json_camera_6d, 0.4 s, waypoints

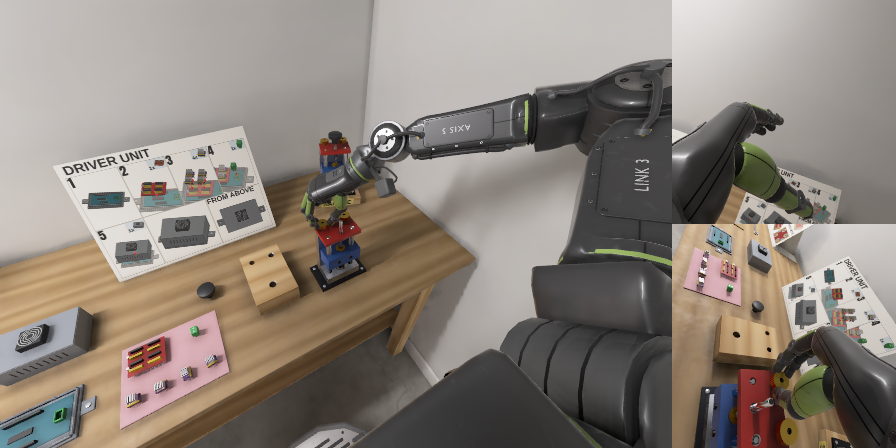R -28 -4 576, -12 70 70, -99 -7 -9, 14, tips 12 33 123, 24 61 125, 6 63 125, -10 43 56, -22 42 51. L -349 -129 92, 25 -33 91, 83 55 -3, 96, tips 15 12 123, 21 -106 124, 4 -106 125, -13 -107 122, -28 -104 102. Base. Head -29 45. Camera 582, 0 -71 -71
{"right": {"position": [-0.028, -0.004, 0.576], "rotation": [0.017, 0.708, -0.706, -0.993, -0.070, -0.095], "gripper": 0.014, "thumb": [0.012, 0.033, 0.123], "index": [0.024, 0.061, 0.125], "middle": [0.006, 0.063, 0.125], "ring": [-0.010, 0.043, 0.056], "little": [-0.022, 0.042, 0.051]}, "left": {"position": [-0.349, -0.129, 0.092], "rotation": [0.493, -0.767, -0.411, 0.834, 0.551, -0.027], "gripper": 0.096, "thumb": [0.015, 0.012, 0.123], "index": [0.021, -0.106, 0.124], "middle": [0.004, -0.106, 0.125], "ring": [-0.013, -0.107, 0.122], "little": [-0.028, -0.104, 0.102]}, "base": [0.000, 0.000, 0.000], "head": [-0.500, 0.787]}

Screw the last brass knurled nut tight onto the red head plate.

{"right": {"position": [-0.029, -0.005, 0.575], "rotation": [0.020, 0.711, -0.703, -0.993, -0.069, -0.098], "gripper": 0.002, "thumb": [0.012, 0.035, 0.122], "index": [0.024, 0.060, 0.124], "middle": [0.006, 0.062, 0.125], "ring": [-0.011, 0.042, 0.057], "little": [-0.021, 0.041, 0.052]}, "left": {"position": [-0.350, -0.130, 0.093], "rotation": [0.493, -0.767, -0.411, 0.834, 0.551, -0.027], "gripper": 0.096, "thumb": [0.015, 0.012, 0.123], "index": [0.021, -0.106, 0.124], "middle": [0.004, -0.106, 0.125], "ring": [-0.013, -0.107, 0.122], "little": [-0.028, -0.104, 0.102]}, "base": [0.000, 0.000, 0.000], "head": [-0.500, 0.787]}
